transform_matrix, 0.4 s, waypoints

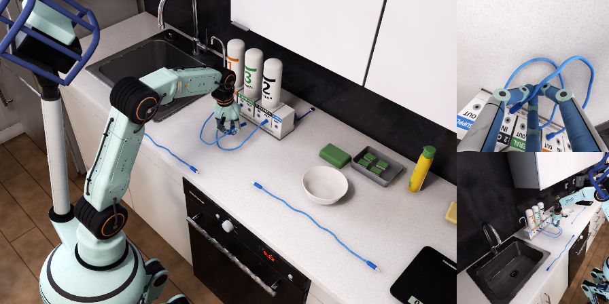R 505 89 984, 16 -2 -99, -18 98 -5, 0, tips 0 -6 145, 5 5 145, -6 4 145. Base. Camera -201 -886 2080, 41 58 -71, 81 -58 0
matrix: -0.970 -0.181 0.159 0.505 -0.187 0.982 -0.019 0.089 -0.153 -0.048 -0.987 0.984; gripper: 0.000; thumb: 0.000 -0.006 0.145; index: 0.005 0.005 0.145; middle: -0.006 0.004 0.145
base: 0.000 0.000 0.000

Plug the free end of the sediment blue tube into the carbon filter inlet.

matrix: -0.908 -0.379 0.178 0.541 -0.382 0.924 0.020 0.099 -0.172 -0.050 -0.984 0.969; thumb: 0.000 -0.002 0.144; index: 0.002 0.001 0.142; middle: -0.002 0.001 0.143
